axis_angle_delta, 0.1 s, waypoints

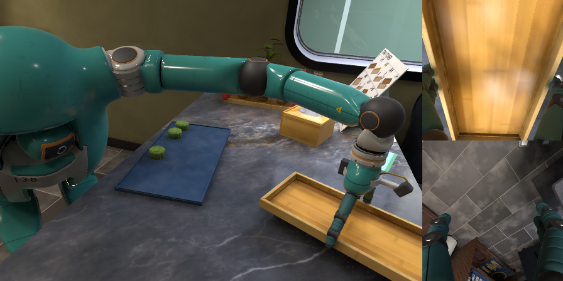R 382 -419 187, 0 0 -100, 0 100 0, 126, tips 0 -75 146, 12 74 147, -12 74 147. L 624 489 50, 0 0 -100, 22 -98 0, 126, tips 0 89 136, 12 -86 139, -12 -86 139. Base. Camera 842 -31 472, -72 52 -46, 57 82 4

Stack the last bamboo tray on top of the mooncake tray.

right position: 0.1 -0.1 0.0
left position: 0.0 0.0 4.0; rotation: -0.25 0.75 0.61 0.1; thumb: 0.0 -3.1 1.2; index: 0.0 2.5 1.0; middle: 0.0 2.5 1.0
base: 0.0 0.0 0.0
